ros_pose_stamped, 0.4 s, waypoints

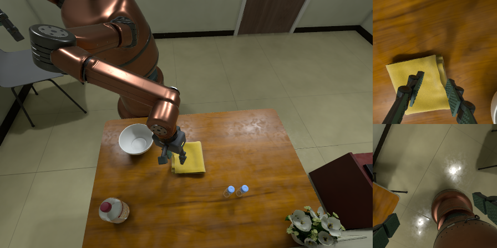R 504 81 391, 0 0 -100, 0 -100 0, 138. L 399 745 79, -5 8 -100, 24 -97 -9, 48. Camera 586 941 739, -43 -33 -84, -63 77 1
right_pose: {position: {x: 0.5041, y: 0.0806, z: 0.3911}, orientation: {x: -1.000, y: 0.000, z: 0.001, w: 0.002}}
right_gripper: {position: 0.1380}
left_pose: {position: {x: 0.3987, y: 0.7450, z: 0.0788}, orientation: {x: -0.991, y: -0.124, z: 0.019, w: 0.045}}
left_gripper: {position: 0.0477}

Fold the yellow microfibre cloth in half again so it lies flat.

right_pose: {position: {x: 0.5040, y: 0.0809, z: 0.3910}, orientation: {x: -1.000, y: 0.000, z: 0.000, w: 0.002}}
left_pose: {position: {x: 0.4090, y: 0.7559, z: 0.0758}, orientation: {x: -0.998, y: 0.049, z: 0.012, w: 0.031}}
